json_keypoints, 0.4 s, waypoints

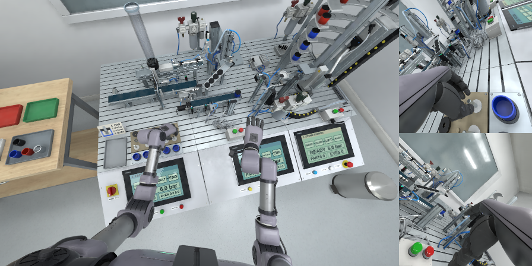R 523 -217 210, 56 -21 -80, 82 -2 57, 96, tips 15 -12 123, 26 105 124, 5 106 125, -16 106 122, -40 102 103. L 495 204 59, 2 -2 -100, -81 58 -3, 19, tips 15 -30 125, 22 -64 125, 5 -64 125, -11 -40 66, -27 -38 59. Base. Camera 216 6 886, 36 4 -93, 11 -99 0
{"right": {"points": [456.2, -191.6, 306.7, 475.8, -215.8, 177.1, 570.7, -217.8, 243.8], "thumb": [15.0, -12.0, 123.1], "index": [25.9, 105.4, 124.4], "middle": [5.0, 106.2, 125.3], "ring": [-16.1, 106.2, 121.7], "little": [-39.7, 102.0, 103.2]}, "left": {"points": [492.1, 206.1, 179.3, 478.6, 215.6, 58.8, 510.6, 192.6, 59.8], "thumb": [15.3, -29.7, 124.6], "index": [22.0, -64.3, 125.1], "middle": [5.0, -64.0, 125.1], "ring": [-11.3, -40.1, 66.3], "little": [-27.0, -37.5, 59.4]}, "base": [0.0, 0.0, 0.000]}

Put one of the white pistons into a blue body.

{"right": {"points": [456.3, -191.5, 306.7, 475.8, -215.7, 177.2, 570.8, -217.7, 243.8]}, "left": {"points": [492.6, 206.0, 167.4, 484.1, 212.1, 47.1, 506.5, 196.1, 47.9], "thumb": [15.3, -37.3, 124.7], "index": [22.0, -60.3, 125.1], "middle": [5.0, -59.0, 125.1], "little": [-27.3, -37.7, 58.8]}, "base": [-0.1, 0.2, 0.000]}
